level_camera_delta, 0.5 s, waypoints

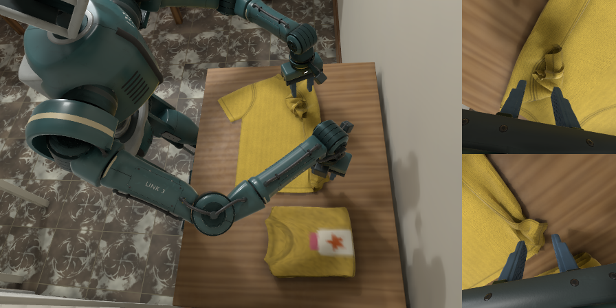R 121 853 347, 3 100 2, 89 -2 -45, 40. L 88 847 627, 3 100 -3, -96 2 -29, 41. Base. Camera 921, -14 89 44, 99 16 0

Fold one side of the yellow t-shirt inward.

R514509495498462503494 L511509497503539502496 B500500500
